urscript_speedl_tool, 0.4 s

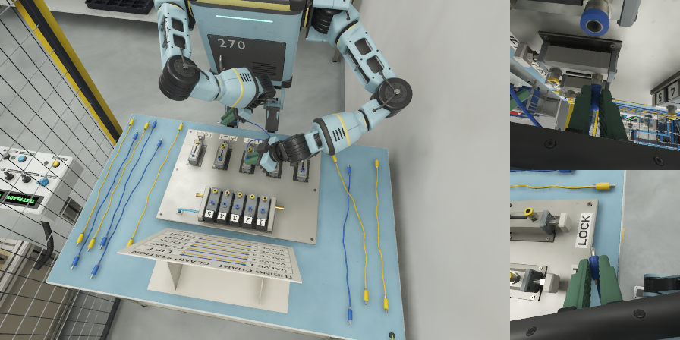R -107 849 734, -70 71 -9, -12 0 99, 11. L -10 837 545, -70 68 24, -33 -1 -94, 11. Base. Camera 911, 1 86 51, 100 -1 0

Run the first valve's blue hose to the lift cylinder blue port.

speedl(in_tool([0.000, 0.000, 0.000, 0.00, 0.00, 0.00]), a=5) # right
rq_move(255) # right
speedl(in_tool([-0.013, 0.000, -0.014, -0.01, 0.00, -0.01]), a=5) # left
rq_move(254) # left
set_base([0.000, 0.000, 0.000])
